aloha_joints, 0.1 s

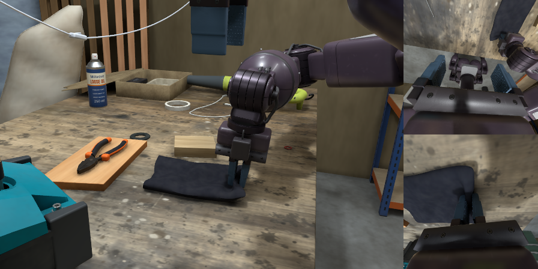R joints 102 62 -64 124 -107 91 -9, 630 -106 23, 8 2 -100, -100 -5 -8, 11. L joints 148 65 -75 113 -66 97 -97, 632 70 299, 0 0 -100, 0 -100 0, 94. Torso joints 53. Camera 521 518 344, 27 -90 -35, -96 -29 2
[2.585, 1.127, -1.314, 1.968, -1.147, 1.695, -1.696, 1.00, 1.777, 1.087, -1.108, 2.171, -1.872, 1.586, -0.153, 0.11, 0.053]

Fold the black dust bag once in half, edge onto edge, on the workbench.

[2.584, 1.127, -1.314, 1.967, -1.147, 1.695, -1.697, 1.00, 1.829, 1.083, -1.069, 2.092, -1.746, 1.628, -0.228, 0.05, 0.053]
